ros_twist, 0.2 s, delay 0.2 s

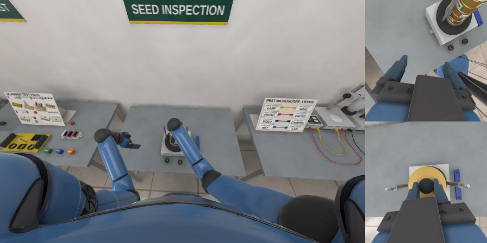R 569 84 1037, 50 6 -86, 13 -99 0, 38. L 440 347 1035, 33 -26 -91, -61 -79 0, 94. Base. Camera 103 5 1756, 58 4 -81, 6 -100 0

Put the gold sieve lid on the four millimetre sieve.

right_twist: {linear: {x: 0.002, y: -0.004, z: 0.005}, angular: {x: -0.01, y: 0.01, z: 0.00}}
right_gripper: {position: 0.059}
left_twist: {linear: {x: 0.000, y: 0.000, z: 0.000}, angular: {x: 0.00, y: 0.00, z: 0.00}}
left_gripper: {position: 0.094}
cmd_vel: {linear: {x: 0.000, y: 0.000}, angular: {z: 0.00}}
